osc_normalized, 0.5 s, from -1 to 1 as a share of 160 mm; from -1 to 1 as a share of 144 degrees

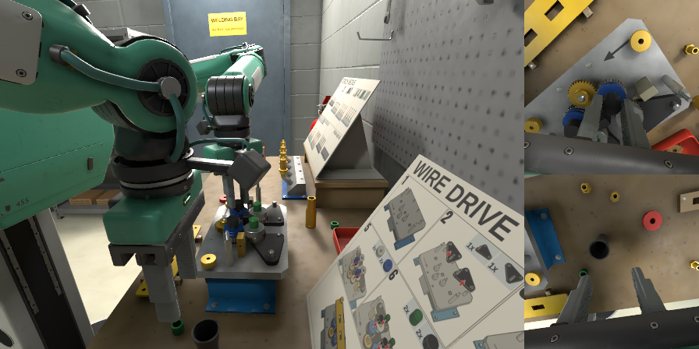R 534 -188 163, 0 0 -100, 21 -98 0, 48. L 496 89 132, 0 0 -100, 60 80 0, 23. Base. Camera 693 -383 379, -27 90 -36, 96 27 -4

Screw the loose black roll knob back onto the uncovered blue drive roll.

[0.000, 0.000, 0.000, 0.000, 0.000, 0.000, 0.12, -0.001, 0.002, -0.002, 0.000, 0.000, -0.445, 1.00, 0.000, 0.000, 0.000]
